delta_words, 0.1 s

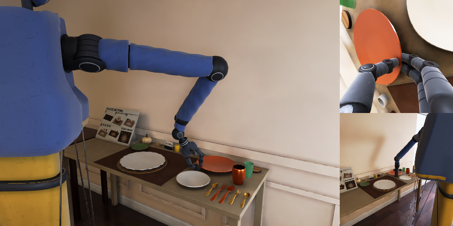R 189 644 1438, 53 83 16, -80 56 -22, 0, tips 0 -5 174, 15 17 177, -15 17 177. Base. Camera 676, 0 21 98, 100 0 0

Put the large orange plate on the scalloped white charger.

R left 3 up 5 tipaway 0t500521487i500481492m500480492
